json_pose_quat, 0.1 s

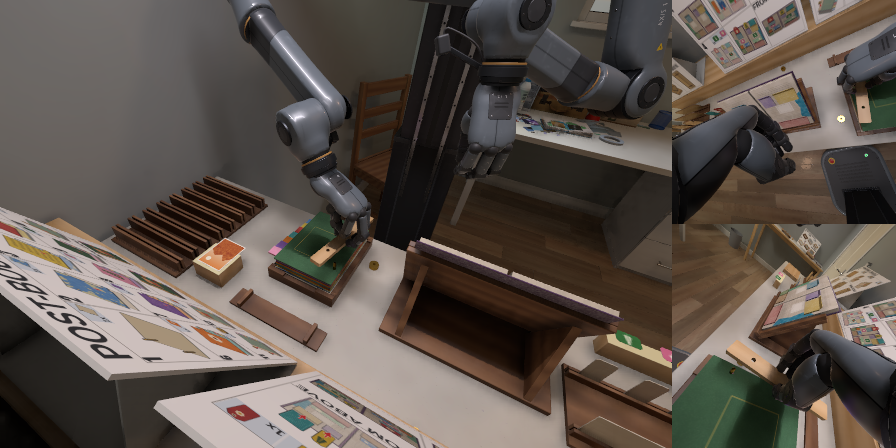R 417 -83 118, 0 0 -100, 24 97 0, 17, tips 17 31 123, 25 65 125, 6 64 124, -13 42 57. L 306 86 271, -44 -8 -90, -83 -34 44, 10, tips 17 -33 124, 25 -60 124, 6 -61 125, -14 -61 121. Base. Camera 852 44 513, -73 -25 -64, -38 92 8
{"right": {"position": [0.417, -0.083, 0.118], "rotation": [0.002, 0.119, 0.993, -0.001], "gripper": 0.017, "thumb": [0.017, 0.031, 0.123], "index": [0.025, 0.065, 0.125], "middle": [0.006, 0.064, 0.124], "ring": [-0.013, 0.042, 0.057]}, "left": {"position": [0.306, 0.086, 0.271], "rotation": [0.162, 0.804, -0.549, -0.160], "gripper": 0.010, "thumb": [0.017, -0.033, 0.124], "index": [0.025, -0.060, 0.124], "middle": [0.006, -0.061, 0.125], "ring": [-0.014, -0.061, 0.121]}, "base": [0.000, 0.000, 0.000]}

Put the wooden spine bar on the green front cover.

{"right": {"position": [0.407, -0.079, 0.113], "rotation": [0.002, 0.065, 0.998, 0.000], "gripper": 0.002, "thumb": [0.022, 0.066, 0.107], "index": [0.023, 0.045, 0.118], "middle": [0.006, 0.046, 0.115], "ring": [-0.013, 0.041, 0.057]}, "left": {"gripper": 0.011, "thumb": [0.016, -0.033, 0.124], "index": [0.024, -0.060, 0.124], "middle": [0.006, -0.060, 0.124], "ring": [-0.013, -0.061, 0.121]}}
